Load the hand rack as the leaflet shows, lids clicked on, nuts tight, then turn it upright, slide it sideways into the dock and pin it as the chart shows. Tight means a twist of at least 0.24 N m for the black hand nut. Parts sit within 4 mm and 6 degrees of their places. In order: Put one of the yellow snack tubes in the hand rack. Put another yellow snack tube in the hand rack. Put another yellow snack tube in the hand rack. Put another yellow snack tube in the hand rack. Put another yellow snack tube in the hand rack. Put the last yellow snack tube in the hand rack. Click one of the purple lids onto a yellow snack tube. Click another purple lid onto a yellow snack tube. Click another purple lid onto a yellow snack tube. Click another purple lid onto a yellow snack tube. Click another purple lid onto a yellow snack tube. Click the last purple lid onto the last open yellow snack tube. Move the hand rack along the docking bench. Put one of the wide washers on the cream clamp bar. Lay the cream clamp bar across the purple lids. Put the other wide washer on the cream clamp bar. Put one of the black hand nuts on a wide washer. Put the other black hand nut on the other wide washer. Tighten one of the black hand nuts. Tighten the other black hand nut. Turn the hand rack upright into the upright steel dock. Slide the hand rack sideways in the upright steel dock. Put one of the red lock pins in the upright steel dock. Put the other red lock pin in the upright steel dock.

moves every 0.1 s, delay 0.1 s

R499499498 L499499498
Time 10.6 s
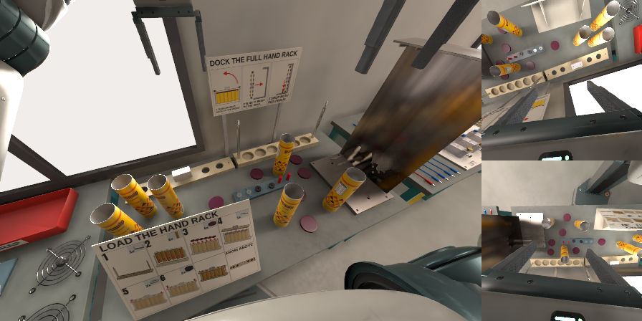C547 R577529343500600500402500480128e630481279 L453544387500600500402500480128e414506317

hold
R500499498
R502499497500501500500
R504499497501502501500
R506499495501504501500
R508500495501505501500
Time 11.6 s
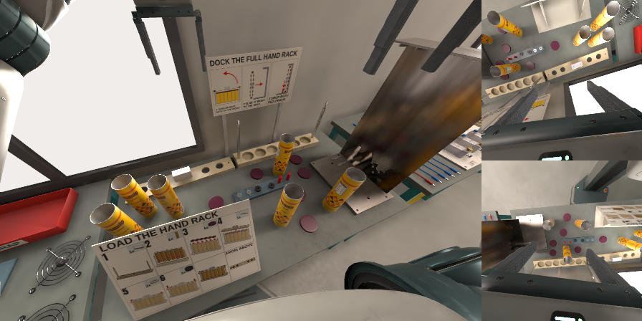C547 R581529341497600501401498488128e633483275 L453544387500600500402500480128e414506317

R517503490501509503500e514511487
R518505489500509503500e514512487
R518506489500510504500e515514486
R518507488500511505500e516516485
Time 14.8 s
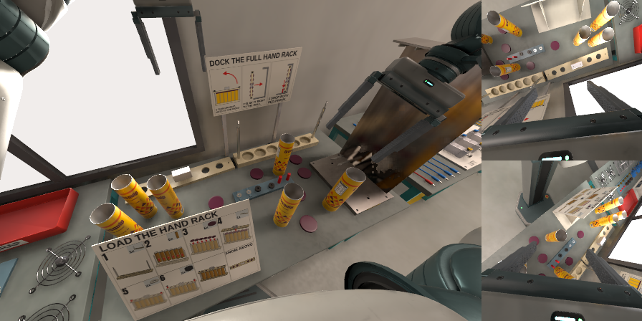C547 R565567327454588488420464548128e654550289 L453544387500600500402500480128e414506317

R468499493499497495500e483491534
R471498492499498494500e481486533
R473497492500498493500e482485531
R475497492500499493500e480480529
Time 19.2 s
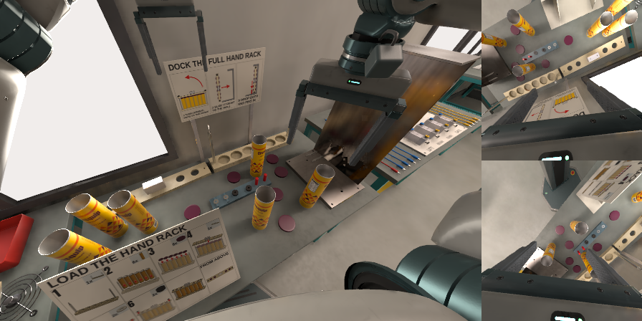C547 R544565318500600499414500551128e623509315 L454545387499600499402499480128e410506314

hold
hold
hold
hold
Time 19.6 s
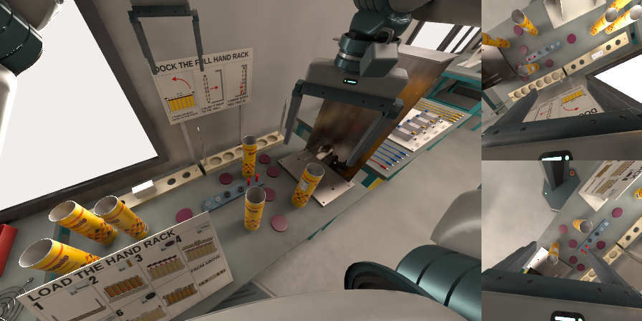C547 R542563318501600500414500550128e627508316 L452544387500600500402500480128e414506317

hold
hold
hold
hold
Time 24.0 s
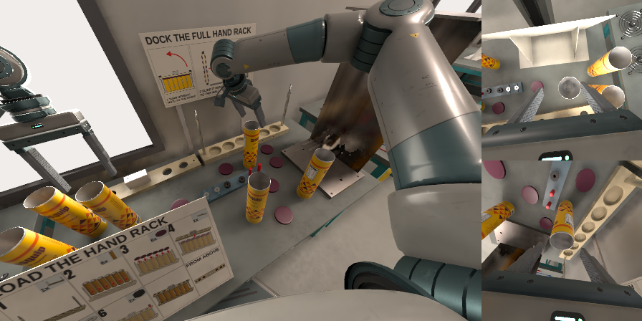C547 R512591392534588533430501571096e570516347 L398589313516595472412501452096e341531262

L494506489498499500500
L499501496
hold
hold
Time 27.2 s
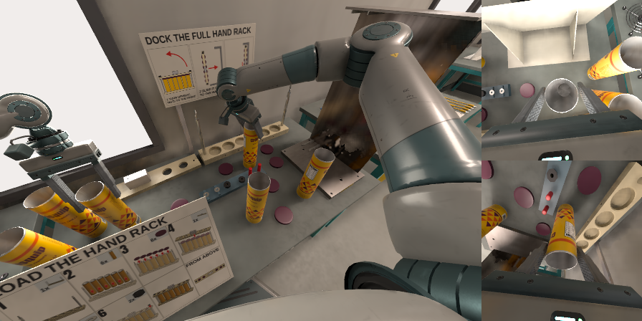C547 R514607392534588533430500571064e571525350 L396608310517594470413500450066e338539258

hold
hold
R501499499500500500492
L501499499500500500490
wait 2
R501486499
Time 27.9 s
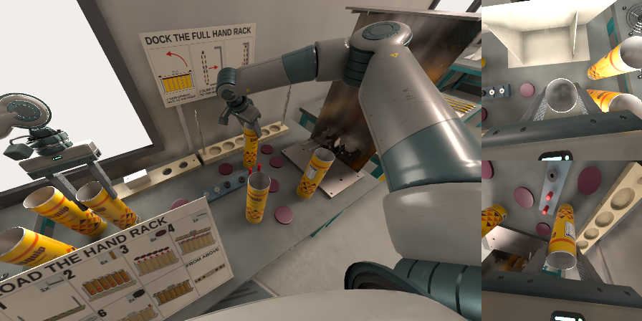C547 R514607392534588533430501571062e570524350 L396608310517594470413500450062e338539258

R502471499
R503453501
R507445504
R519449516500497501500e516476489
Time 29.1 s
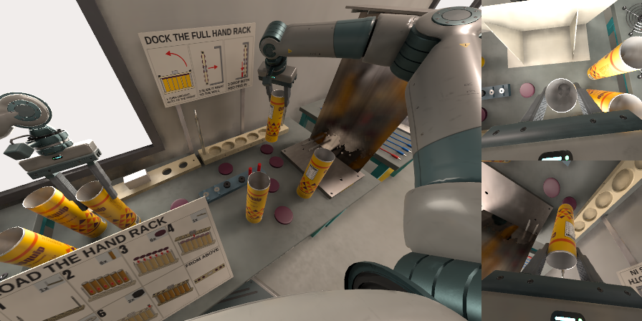C547 R547586422526589538417501555062e595520342 L396608310517594470413500450062e338539258

R554503557501488500500e510515501
R537507558501491500500
R517511557502494500500
R495515554
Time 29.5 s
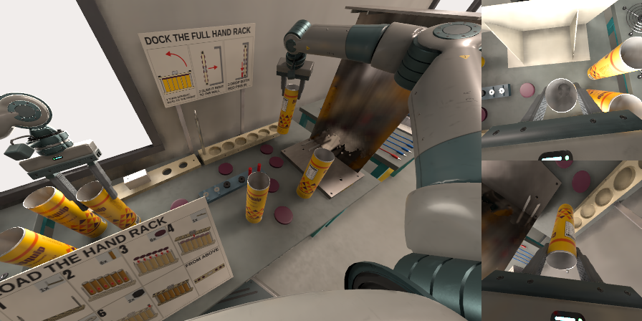C547 R561588441521589540411500546062e595525343 L395608310517594470413500450062e338539258

R482517550
R477516543
R478514534
R485509521
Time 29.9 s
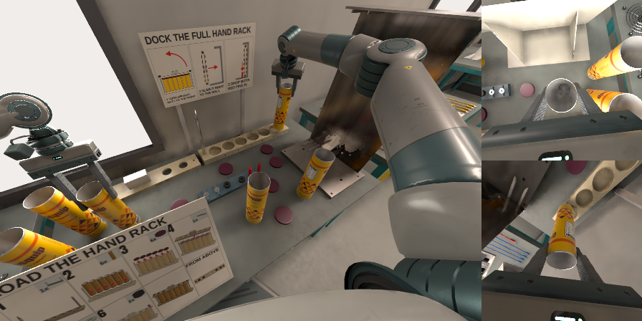C547 R557593455521589541411500545062e582531349 L396608310517594470413500451062e338539258

L501499498
hold
R499499499
hold
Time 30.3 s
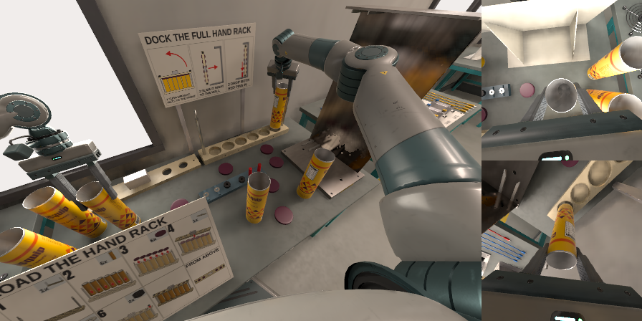C547 R554595459521588542411500545062e573534351 L396608309517594470413500450062e338539258

hold
hold
hold
R501499498
hold
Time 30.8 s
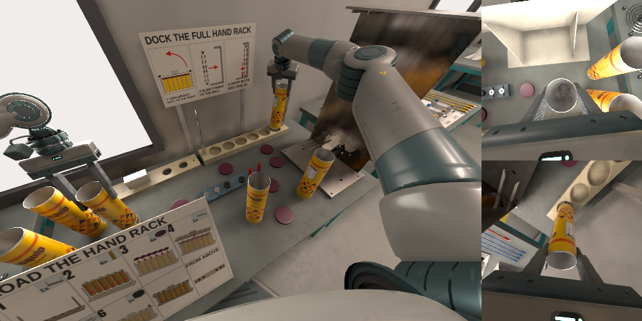C547 R554595459521588542411500545062e572534351 L396608309517594470413500451062e338539258

hold
R501509498
R501519498
R501527497
R502527498
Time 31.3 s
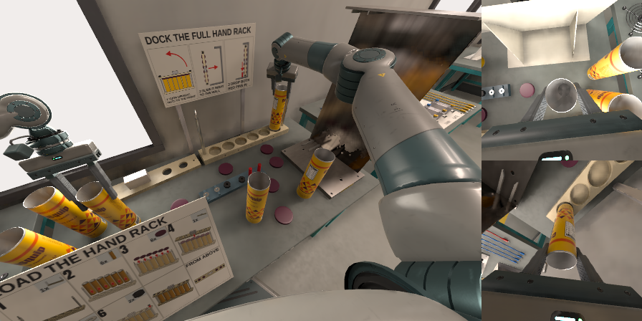C547 R554600459521588542411500545062e573537352 L396608310517594470413500450062e338539258

R501519498
hold
hold
hold
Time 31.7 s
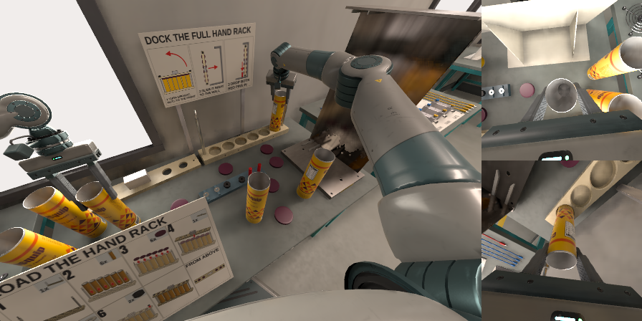C547 R554605459521588542411500545062e573539352 L396608309517594470413500451062e338539258

R501500498499500500520 L501486499
R500498498 L501472500
R498487493 L502454501
R495472485 L505446503500499500500
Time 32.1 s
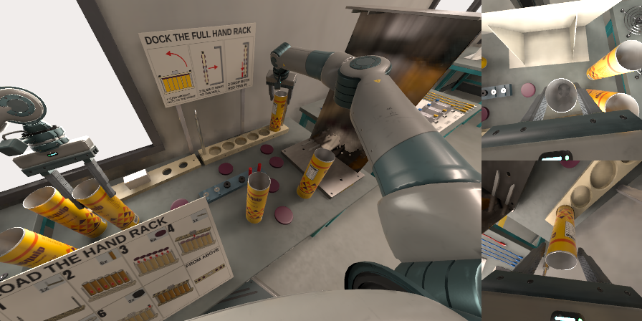C547 R554605459521588541411500545082e573539352 L396603310517594470413500450062e338538257

R491455476 L516449511500490500500e509478514
R487448466500501500500 L528459522500480500500e512476520
R484458450500508501500 L542474535500468500500
R483475434499516501500 L551487545500461500500
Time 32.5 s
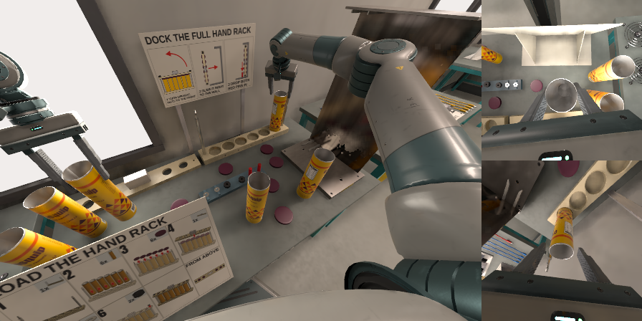C547 R550591452521588542411500545082e578531350 L401588314520594473420500440062e340532260

R482491422499522502500 L558496552500457500500
R481498416498525502514e513479490 L560499555500455499500e522487538
R481501413498526502500e508481492 L561500556501454499500e524485537
R481502412498526502500 L560500556501453499500e527483537
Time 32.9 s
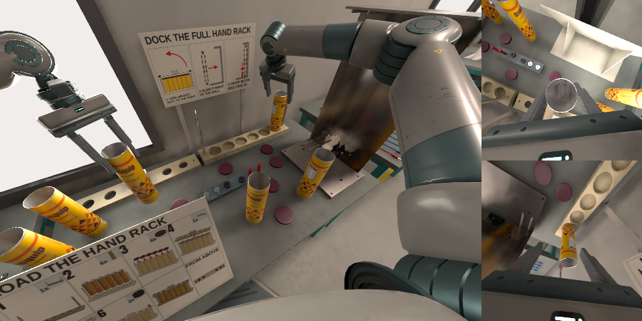C547 R543587427529589536424498565096e586522345 L419586331530594484457498410062e347526271

R481502412498526502500 L559500556502453500500
R481503412497526502500 L558500556502453500500
R480502412497527502500 L558500556502454500500
R480502412497527502500e489490500 L558500556501454499500e546475541
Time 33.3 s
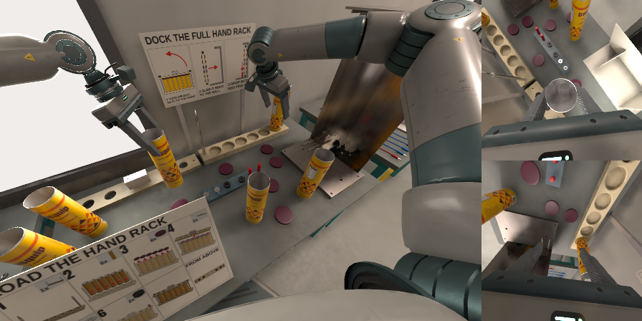C547 R536588396536590525448497586096e588516343 L440587351533594504515499401062e359519287

R479502412498527502500e487490500 L557500556501454499500
R479502412498526502500e485489500 L556499556501454500500
R479502411498526502500e483491501 L555500555502454500500
R478502411497526502500e481490501 L554500555502454501500
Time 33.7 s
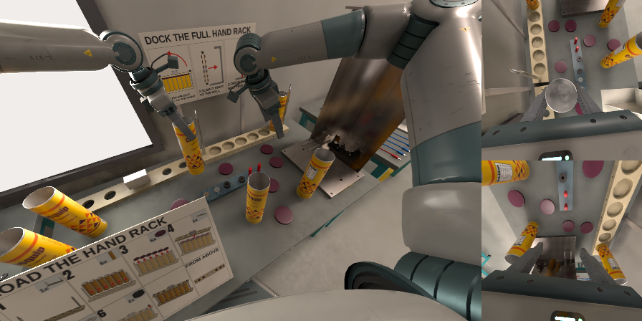C547 R530589372539591514472497596096e585513342 L456587367528594518557498418062e372511297

R478502411497527502500 L549502554502454500500
R477502412497527502500 L541503555502456500500
R477502412498526502500 L525507554502467500500
R478502416498525502500e475487499 L508511553502480500500
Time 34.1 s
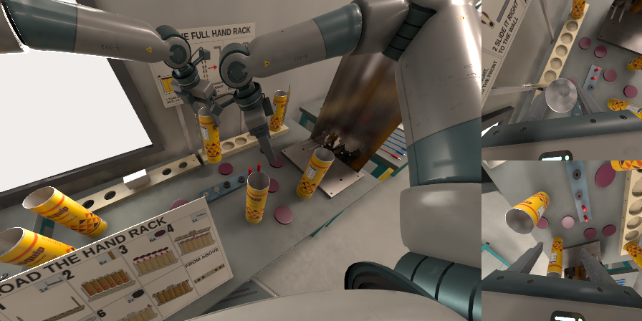C547 R521590340539592500504498600096e577508342 L473588388514594530591499459062e402503311

R480502427498522502500 L491515551501491500500
R483501443498517501500 L480517548
R489500464498511501500 L477516541501499500500
L479514534
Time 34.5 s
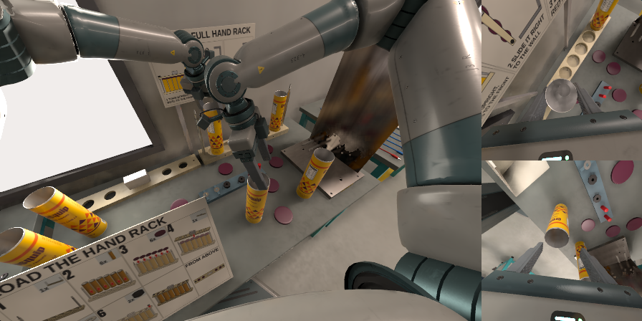C547 R516591322537593492523499597096e572504342 L470592402512594531594499467062e408509317

L486509521
hold
hold
hold
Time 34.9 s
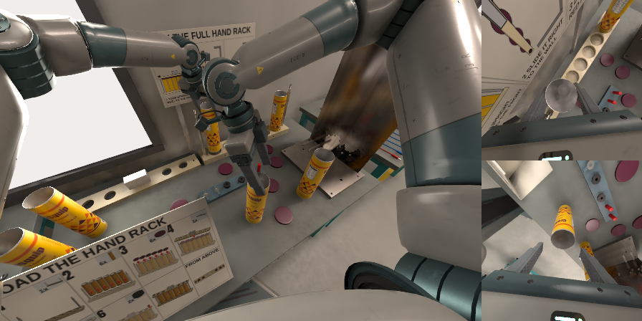C547 R515591319536593490526500596096e570504341 L466596409512594532594500467062e409516319

R499500498 L499499499
hold
hold
hold
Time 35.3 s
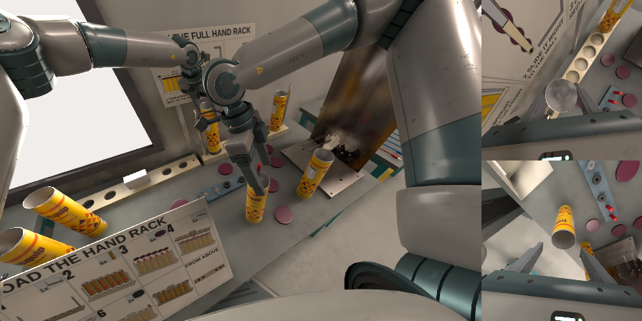C547 R515591319536593490526500596096e570504341 L466596409511594532594500467062e409516319

hold
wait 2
R499508500 L502509498
R498518500 L503519498
R498530500 L503527498
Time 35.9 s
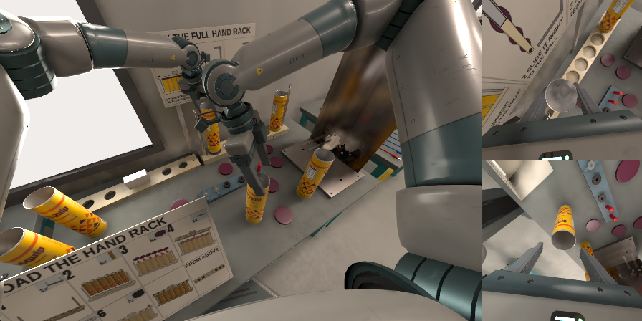C547 R515593319536593490526500596096e570505343 L466598409512594532594500467062e409517320

R498535500 L501527499
R499535499 L502519499
R500530498
R501520498 L501502499
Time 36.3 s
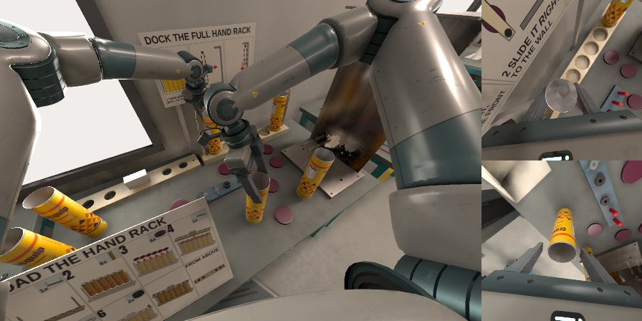C547 R515603319536593490526500596096e568511345 L466605409511594532594500467062e410520321

hold
hold
hold
hold
R500499500500500500460
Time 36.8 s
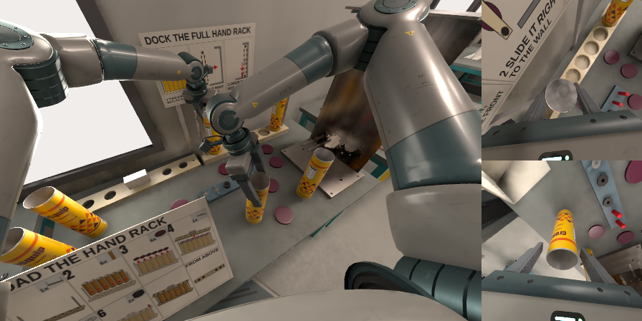C547 R515607319536593490526500596096e567514347 L466605409511594532594501467062e410520321

R500499499500500500460e498498499
R500499499500500500474
hold
hold
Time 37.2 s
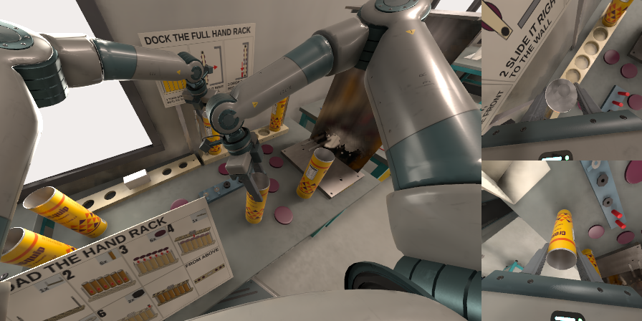C547 R515607319536593490526500596062e567514346 L466605409511594532594501467062e410521321

hold
hold
R500499499500500500490
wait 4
R499500499
hold
hold
hold
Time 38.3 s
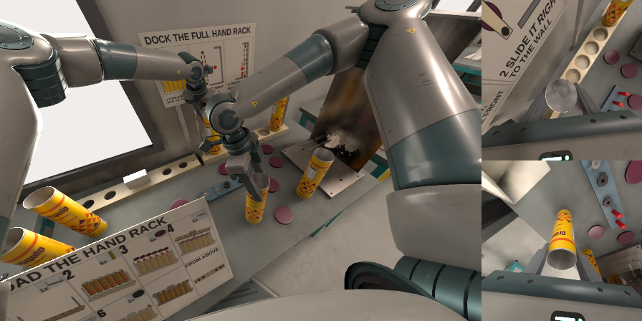C547 R515607319536593490526500596062e566514346 L466605409511594532594501467062e410521321

hold
R500486500 L501500499501500499520
R500471500 L500498498
R501453502 L499487494
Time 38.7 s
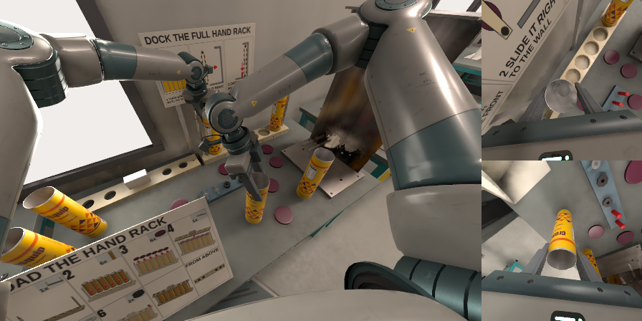C547 R514605319536593490526500596062e566513346 L467606409511594532594500467081e410520321

R502444506500499500500 L496471489
R508449523500492499500 L495452484e491472487
R514461544500483499500 L494440481500501500500e491467484
R521478564500476499500e526505497 L496429484500507500500e492469484
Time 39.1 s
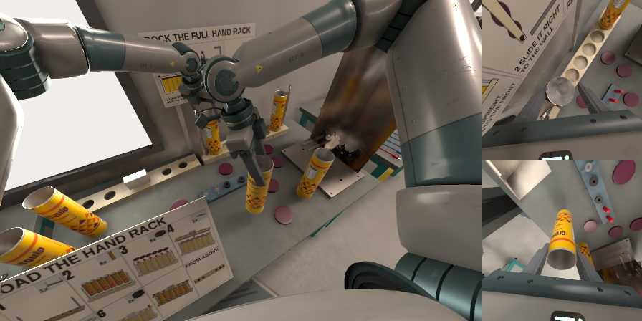C547 R516589323536593491522501597062e571505342 L465596406511594533594500467082e407516319

R524490576501472500500e528514500 L498425489499514500500e493476486
R526498581501470500500e527512499 L495423487499520500500
R526501583501469500500e524506497 L489427480499523500514
R525501583501469499500e521506497 L477444464500527500500
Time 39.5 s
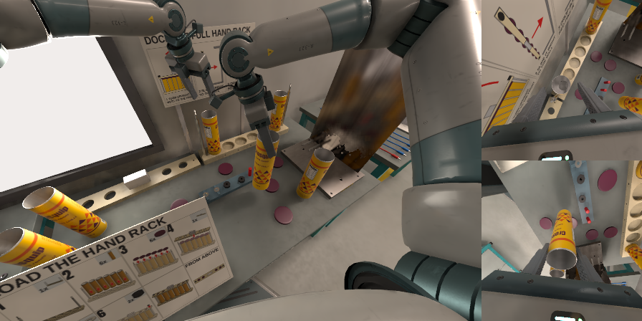C547 R524585351537593503487502599062e583507340 L463569401517594530587500450096e402503311

R524500582502469499500e521510498 L464464449500529500500
R524500582502469499500e521515500 L455487437500529500500
R524500583502469500500e519517501 L451501433499528500500
R524500584501469500500 L451512432499526500500
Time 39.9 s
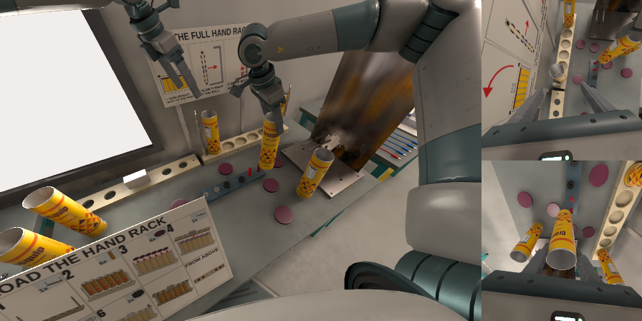C547 R531585374534593514459501591062e588510340 L453561387524594525569501428096e388502303

R524501584501469500500 L452517432499524500500
R525501583502469500500 L452519433499522500500
R524501582502469500500 L452519432499522500500
R521502582502469500500 L451520432498522500500e450527452
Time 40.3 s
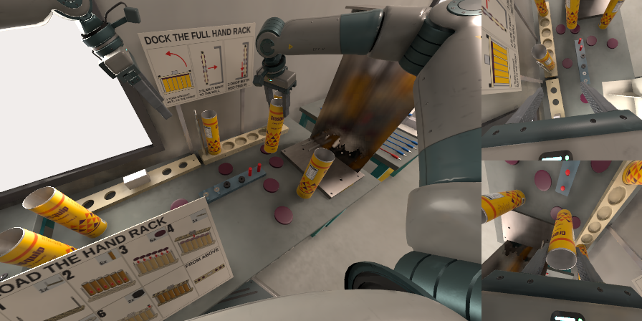C547 R539586402527593524430501572062e594515340 L437566365530594518547501412096e366508288

R516504580502471500500 L451520432498522500500
R506508574502478500500 L451520432498522500500
R496511566502486499500 L451520432499522500500
R485515558 L451520432499522500500
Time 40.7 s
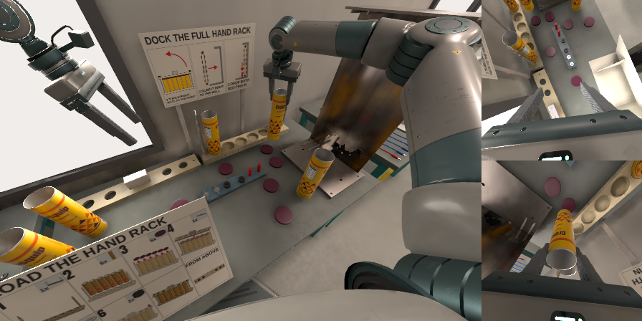C547 R544588427518593531412501548062e592522343 L421572344533594509524501403096e350517272

R478517552502497499500 L450520432499522500500e471529445
R476517544 L450520432498522501500
R479515536 L451519432499522501500
R486510523 L452519432499522501500
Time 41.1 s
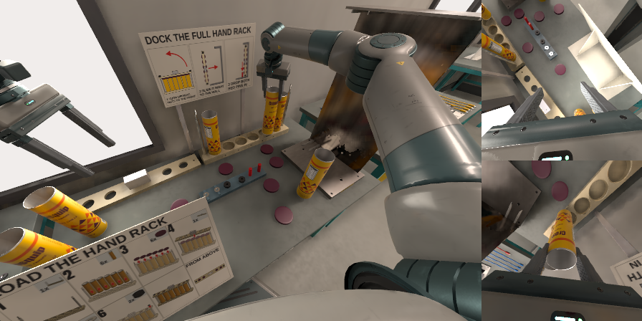C547 R538593444517593532411501545062e576529350 L405578323535594501499501400096e339527252

L452519432499522500500
L451519432498522501500
L451519433498522501500
L452519434499522501500
